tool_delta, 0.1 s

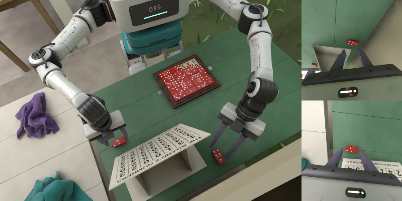R -224 742 237, 0 100 0, 92 0 40, 69. L 163 729 180, -36 84 -41, 77 1 -64, 50. Base. Camera 1574, -10 88 47, 99 12 0

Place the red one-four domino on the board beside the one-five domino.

R500500500500500500500 L494510510497497498500 B500500500
